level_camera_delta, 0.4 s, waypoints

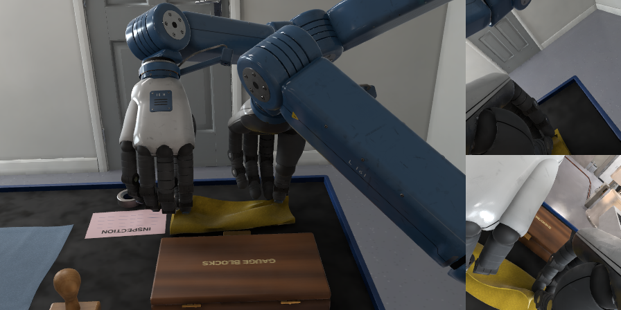R -96 410 700, 0 100 -1, 8 0 -100, 0, tips 21 66 172, 30 79 178, 6 76 176, -18 75 173, -39 77 155. L 68 411 718, 0 100 -1, 6 -1 -100, 0, tips 21 -64 173, 30 -80 178, 6 -76 176, -18 -75 173, -39 -78 155. Camera 453, -1 43 90, 100 2 0

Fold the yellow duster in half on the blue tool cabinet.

R499500501t502509497i499490496m500498499l500500500 L500500502t503489496i499511496m500500499r500499500l500500500
